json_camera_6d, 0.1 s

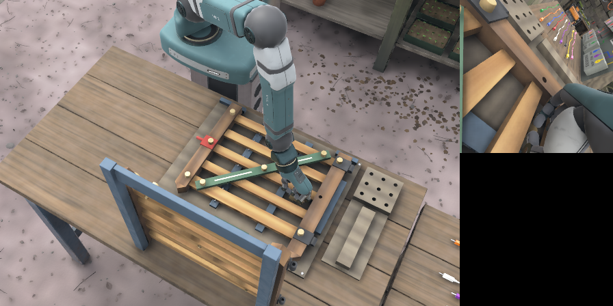R 193 138 1529, -21 59 78, 78 58 -23, 3, tips 18 33 107, 18 58 108, 7 44 66. Base. Camera 1397, 0 -53 -85
{"arm": {"position": [0.193, 0.138, 1.529], "rotation": [0.588, -0.562, 0.581, 0.782, 0.579, -0.231], "gripper": 0.003, "thumb": [0.018, 0.033, 0.107], "index": [0.018, 0.058, 0.108], "middle": [0.007, 0.044, 0.066]}, "base": [0.000, 0.000, 0.000]}

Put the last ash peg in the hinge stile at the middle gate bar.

{"arm": {"position": [0.193, 0.135, 1.524], "rotation": [0.589, -0.561, 0.582, 0.781, 0.580, -0.232], "gripper": 0.000, "thumb": [0.018, 0.037, 0.104], "index": [0.019, 0.052, 0.105], "middle": [0.007, 0.044, 0.064]}, "base": [0.000, 0.000, 0.000]}
